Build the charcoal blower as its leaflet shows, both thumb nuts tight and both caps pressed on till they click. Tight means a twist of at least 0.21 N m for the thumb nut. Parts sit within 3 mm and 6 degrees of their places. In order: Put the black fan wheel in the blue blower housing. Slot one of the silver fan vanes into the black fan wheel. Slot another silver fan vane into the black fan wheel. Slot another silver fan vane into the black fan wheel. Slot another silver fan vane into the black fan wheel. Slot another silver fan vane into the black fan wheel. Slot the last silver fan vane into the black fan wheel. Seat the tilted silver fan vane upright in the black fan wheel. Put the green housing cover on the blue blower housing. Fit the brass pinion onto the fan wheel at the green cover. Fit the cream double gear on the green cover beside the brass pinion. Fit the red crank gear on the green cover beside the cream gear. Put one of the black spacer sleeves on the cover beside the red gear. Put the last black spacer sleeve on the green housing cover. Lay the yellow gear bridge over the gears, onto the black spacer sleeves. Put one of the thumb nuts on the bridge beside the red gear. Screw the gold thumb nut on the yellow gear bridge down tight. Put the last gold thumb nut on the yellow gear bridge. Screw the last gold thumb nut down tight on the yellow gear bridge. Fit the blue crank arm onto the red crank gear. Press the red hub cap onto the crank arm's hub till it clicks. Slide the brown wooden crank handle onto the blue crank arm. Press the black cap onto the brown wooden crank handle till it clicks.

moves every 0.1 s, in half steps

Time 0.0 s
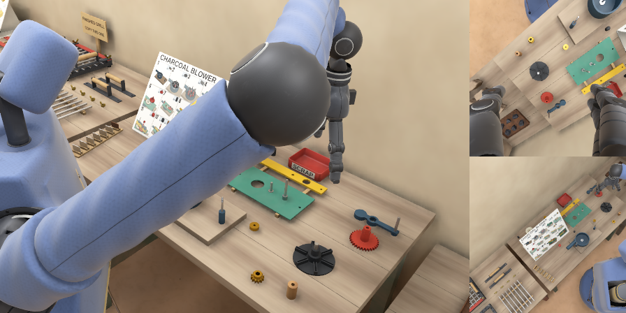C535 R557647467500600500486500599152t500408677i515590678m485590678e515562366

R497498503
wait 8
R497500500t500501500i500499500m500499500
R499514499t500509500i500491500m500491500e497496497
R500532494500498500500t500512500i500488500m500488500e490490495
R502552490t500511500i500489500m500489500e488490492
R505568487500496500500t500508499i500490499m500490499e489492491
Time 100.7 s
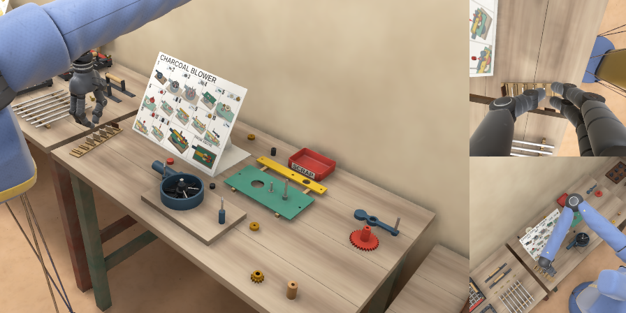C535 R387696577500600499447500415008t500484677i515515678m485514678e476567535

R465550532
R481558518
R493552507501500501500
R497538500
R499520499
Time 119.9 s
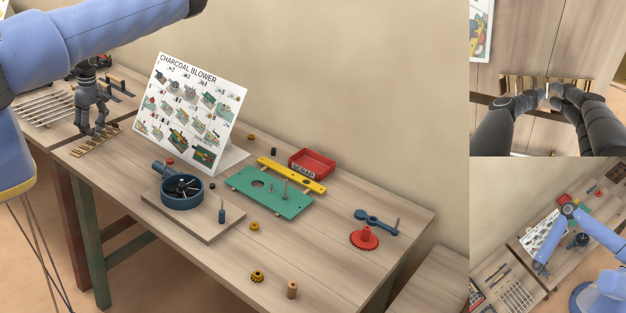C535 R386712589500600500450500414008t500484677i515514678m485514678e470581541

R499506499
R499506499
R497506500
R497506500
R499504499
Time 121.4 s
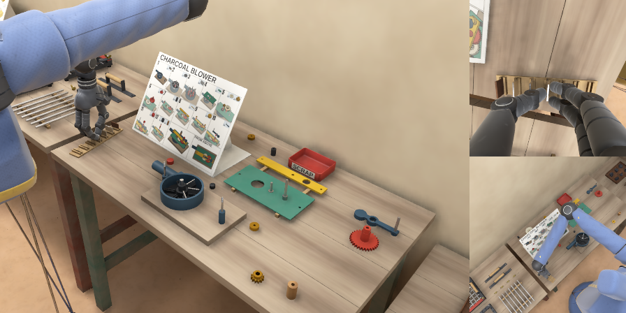C535 R386714589500600500450500414001t500488677i515512678m485511678e470582541

Rt500501500i500498500m500499500
Rt500504498i500498499m500498499
Rt500507497i500496498m500495498
Rt500509496i500494497m500494497
hold
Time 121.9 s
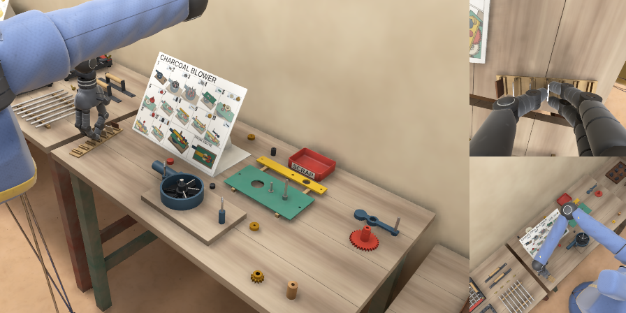C535 R386715589500600500450500414000t500489677i515510678m485510678e470582541

Rm500493497
R499488499i500494498
R499472499
R500450497e505462493
R499428496
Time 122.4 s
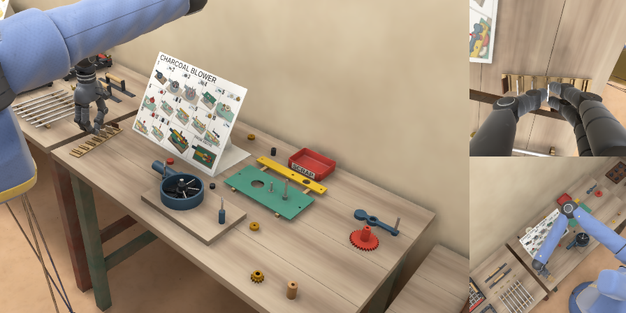C535 R386707588500600501450501414000t500489677i515510678m485510678e471578540

R503422492500498500500
R512432481499492501500
R521450473499482501500
R530466467499472499500
R531478463499464499500
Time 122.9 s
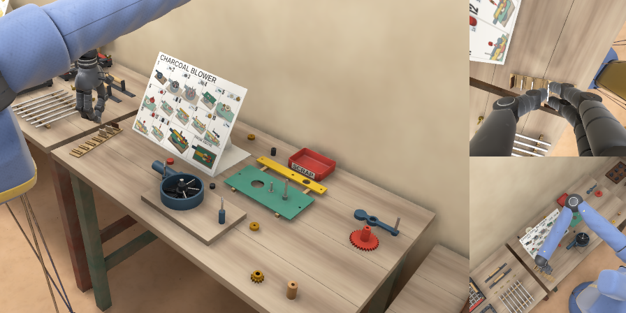C535 R391694582500600501464501407000t500489677i515510678m485510678e476566534

R536484459500462500500
R537488455499462501500e539476459
R539490454499464499500e536474459
R539488454499464499500e536476459
R533490453499464501500e536482456
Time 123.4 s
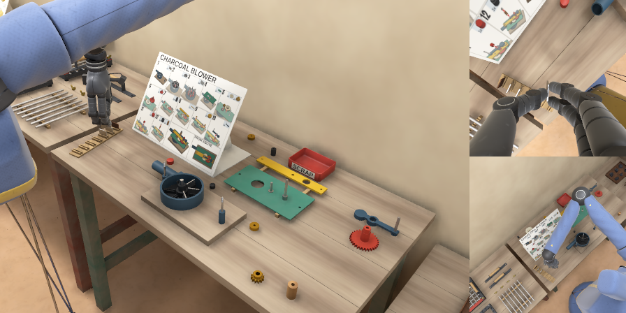C535 R401691571500600501494501400000t500489677i515510678m485510678e486560524

R537488455499464501500e539480454
R539490454499462499500
R539486454499462499500
R538488452500464500500
R537488455500464500500
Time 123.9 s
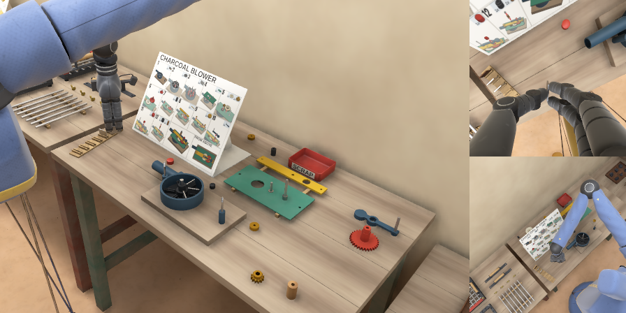C535 R413688558500600501531501405000t500489677i515510678m485510678e495554511

R537488455499464499500
R537490455499464499500
R537490455499464499500e531482442
R537488455500462500500e531482439
R539486454499462501500e531484436
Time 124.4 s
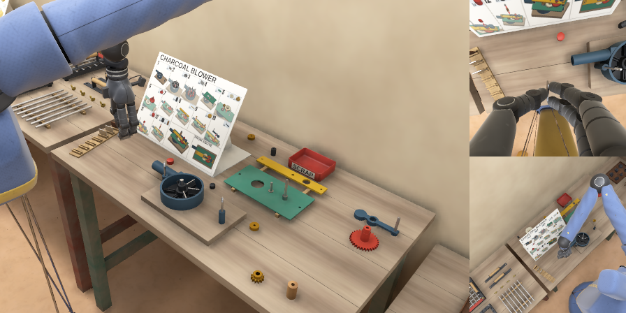C535 R423685546500600501561501421000t500489677i515510678m485510678e503549497

R540488455497464500500
R539492454499464499500
R539490456500464500500
R540490458500464500500
R540494461499464499500e523492436
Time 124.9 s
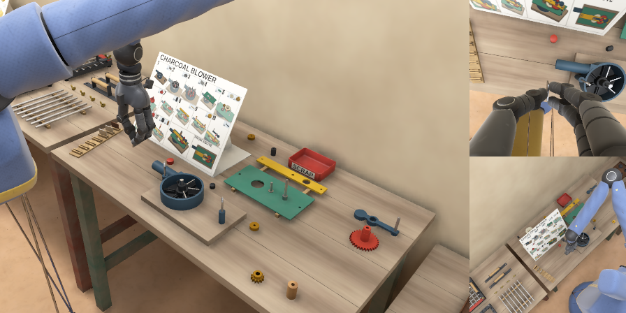C535 R435684534500600501584501445000t500489677i515510678m485510678e511547480

R541496465499462499500e520492441
R538498471500464497500e520496444
R538500473500464497500e519500447
R539504475500464497500e518504448
R542502478500464497500
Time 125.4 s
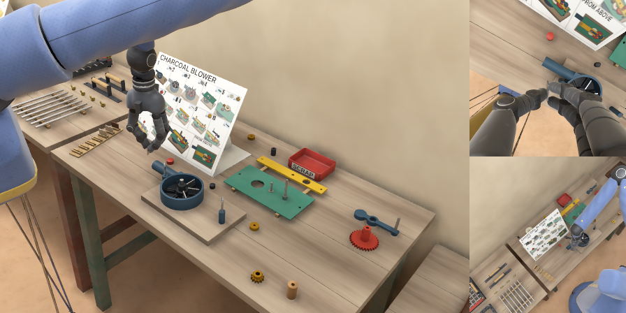C535 R445684527501600501596500473000t500489677i515510678m485510678e516545466

R543504479500464497500
R541504479499464496500
R541504479500464494500
R539504481502464496500
R538506482500464497500
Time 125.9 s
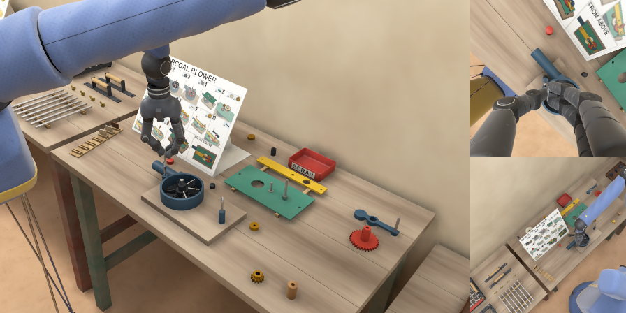C535 R458686521503600502600497509000t500489677i515510678m485510678e519546453

R535508482500464497500e511508450
R532518484500468497500e510514458
R530530486500474497500e514526462
R525544488500484497500e515538475
R512556495e514546495
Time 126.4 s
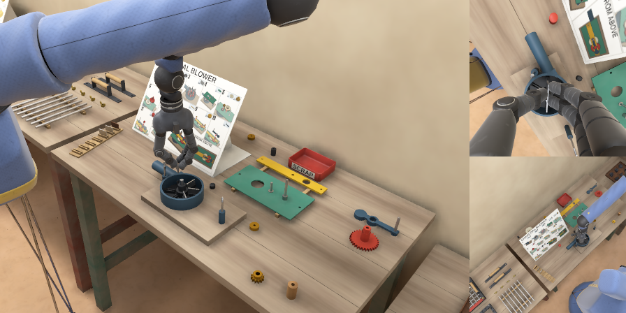C535 R466695517504600503595495532000t500489677i515510678m485510678e522551445

R503556500e513546505
R497544500e510538505
R497528500e507526499
Re505512493
hold
